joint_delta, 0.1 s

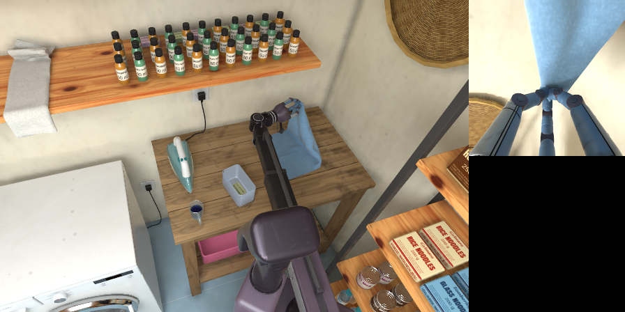R joints -37 177 173 -88 -67 4, 895 352 252, 87 -50 -4, 50 86 9, 0, tips 0 -3 147, 2 6 147, -12 8 148. Torso joints 621. Camera -288 156 1250, 59 25 -77, 44 -90 4

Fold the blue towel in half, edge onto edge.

R462503503580459473554t500534472i462473456m541475459
